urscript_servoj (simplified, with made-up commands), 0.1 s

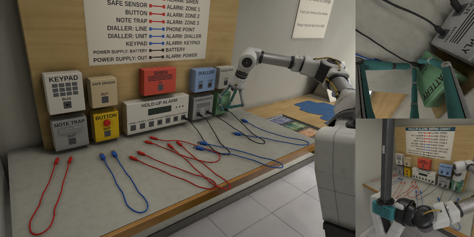R joints 130 56 -107 89 -88 81 -141, 693 -311 52, 31 -5 -95, 94 -13 32, 24, tips 0 -19 167, 16 9 200, -16 8 200. Torso joints 175. Base. Camera -26 717 495, 67 -63 -39, -67 -74 5
servoj([2.2667, 0.9774, -1.8749, 1.5469, -1.5352, 1.4058, -2.4551])
rq_move(221)
set_thumb([0.000, -0.019, 0.167])
set_index([0.016, 0.009, 0.200])
set_middle([-0.016, 0.008, 0.200])
set_torso([0.175])
set_base([0.000, 0.000, 0.0000])

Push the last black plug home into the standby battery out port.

servoj([2.2708, 0.9983, -1.8751, 1.5887, -1.5479, 1.3978, -2.4317])
